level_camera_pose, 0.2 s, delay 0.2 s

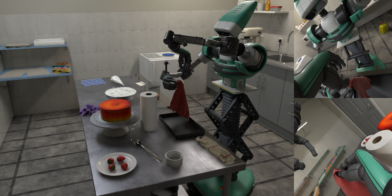R 181 463 1562, 70 3 -71, -72 0 -70, 0, tips 14 39 125, 20 51 126, 4 48 126, -13 47 122, -28 49 109. L 224 356 1532, 7 100 6, -77 9 -63, 36, tips 15 -21 124, 21 -73 126, 4 -72 125, -12 -73 122, -27 -75 109. Base. Camera 1594, 0 34 94, 100 1 0
R545616641570503429428500430000t500500500i500500500m500500500r500500500l500500500 L556589633507600506423509437036t500500500i500500500m500500500r500500500l500500500 B500500500

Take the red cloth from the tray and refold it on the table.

R545616640570503429428500430000t503521492i499488495m501494497r500501500l500501500 L556588632i500499500m500499500
